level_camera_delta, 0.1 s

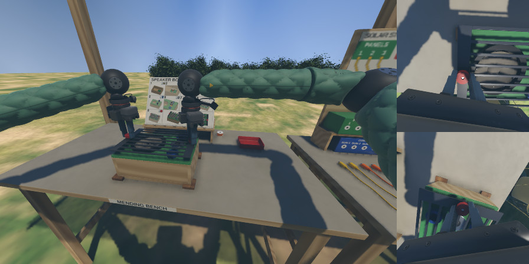R -25 249 464, 0 100 0, 39 0 -92, 27. L -296 248 504, 0 100 0, 94 0 -33, 27. Camera 397, 0 42 91, 100 0 0

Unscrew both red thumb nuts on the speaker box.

R500499500500446500483 L500500499500444500483
